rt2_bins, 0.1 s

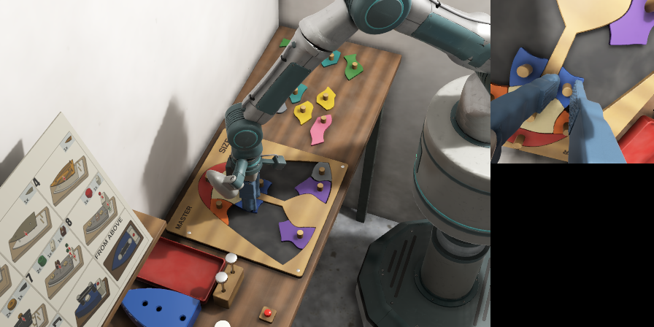R 489 358 25, -4 7 -100, -19 98 8, 20. Camera 76 1197 1336, 28 -56 -78, -92 -39 -5

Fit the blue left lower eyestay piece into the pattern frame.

0 128 128 128 128 128 128 176
